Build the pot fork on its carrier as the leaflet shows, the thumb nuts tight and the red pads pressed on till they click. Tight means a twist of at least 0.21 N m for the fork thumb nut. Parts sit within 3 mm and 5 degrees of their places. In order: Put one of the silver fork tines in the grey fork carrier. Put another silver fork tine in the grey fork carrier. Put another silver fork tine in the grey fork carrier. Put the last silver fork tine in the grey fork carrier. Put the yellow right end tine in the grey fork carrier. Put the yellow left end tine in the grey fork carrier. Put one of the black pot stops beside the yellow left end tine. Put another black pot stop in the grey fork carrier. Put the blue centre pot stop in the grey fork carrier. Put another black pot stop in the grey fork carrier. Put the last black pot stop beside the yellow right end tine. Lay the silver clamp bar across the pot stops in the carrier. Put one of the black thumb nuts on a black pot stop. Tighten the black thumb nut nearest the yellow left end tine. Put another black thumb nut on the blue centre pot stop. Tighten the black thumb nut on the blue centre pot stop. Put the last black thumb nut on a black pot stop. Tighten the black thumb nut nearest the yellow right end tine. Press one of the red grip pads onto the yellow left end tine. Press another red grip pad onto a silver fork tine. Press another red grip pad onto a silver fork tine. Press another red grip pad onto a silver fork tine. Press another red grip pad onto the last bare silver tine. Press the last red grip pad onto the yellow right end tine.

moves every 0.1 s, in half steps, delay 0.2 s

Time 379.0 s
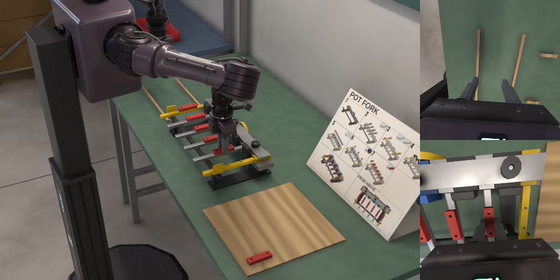C533 R507752620500600500542500409019e517653554 L444737752500600500590500543054e375641753

hold
R499502498
R499510498500500500519
hold
R499512498
hold
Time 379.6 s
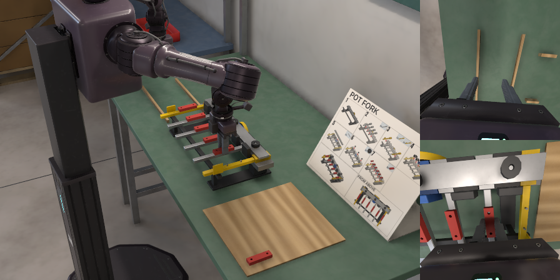C533 R507752620501600500542500409019e518653554 L443737752500600500590500543054e375640753

hold
hold
hold
hold
hold
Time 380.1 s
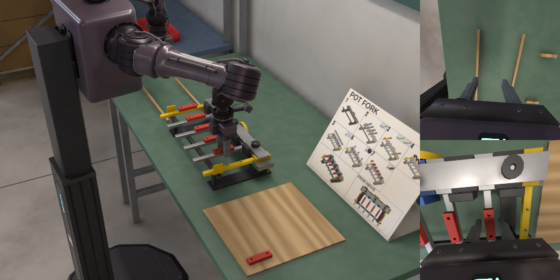C533 R507754621500600500542500409038e518654554 L444737752500600500590500543054e375640753

R499498498
hold
hold
hold
R499490498
